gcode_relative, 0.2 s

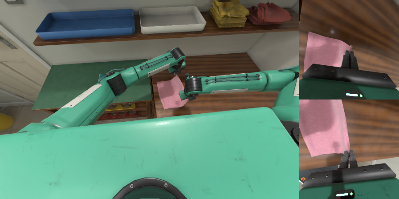R 401 -292 881, 22 -25 -94, 14 -95 29, 5. L 607 -262 881, 22 -25 -94, 15 -95 29, 3. Base. Camera 118 -10 1468, 44 -5 -90, -11 -99 0

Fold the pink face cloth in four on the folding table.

T1 G91 G1 X0.3 Y-1.5 Z-1.7 A0.0 B0.0 C0.0 S7.1
T2 G91 G1 X-0.2 Y-1.5 Z-1.2 A0.0 B0.0 C0.0 S0.0
